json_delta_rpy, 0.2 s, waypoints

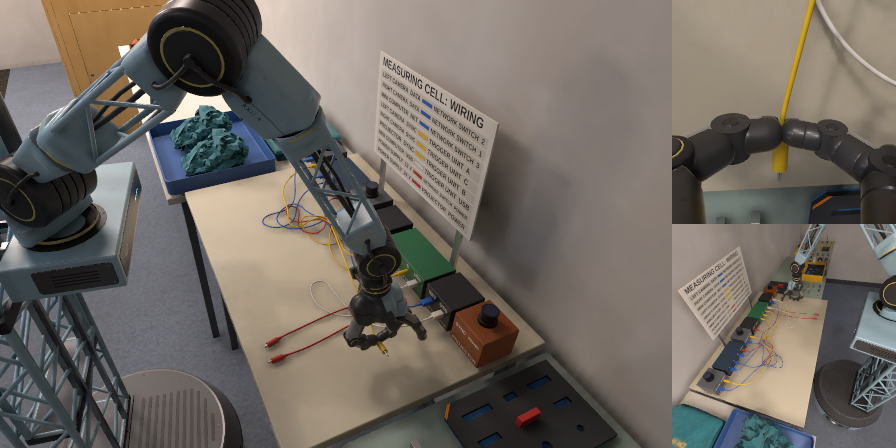R 666 -217 57, 9 2 -100, 98 19 10, 0, tips 0 -13 158, 30 95 176, 0 7 161, -30 95 176. Base. Camera 413 -843 909, 19 76 -62, 97 -23 1

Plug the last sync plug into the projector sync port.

{"arm": {"position": {"x": 3.8, "y": -13.9, "z": -0.1}, "rotation": {"roll": -0.1, "pitch": -0.1, "yaw": 0.4}, "grip": 0.01, "thumb": {"thumb_x": 0.0, "thumb_y": 11.8, "thumb_z": -8.0}, "index": {"index_x": 0.0, "index_y": -0.1, "index_z": 0.1}, "middle": {"middle_x": 0.0, "middle_y": -19.1, "middle_z": -13.0}, "ring": {"ring_x": 0.0, "ring_y": 0.3, "ring_z": 0.0}}, "base": {"forward": 0.2, "left": 0.0, "turn_left": 0.0}}
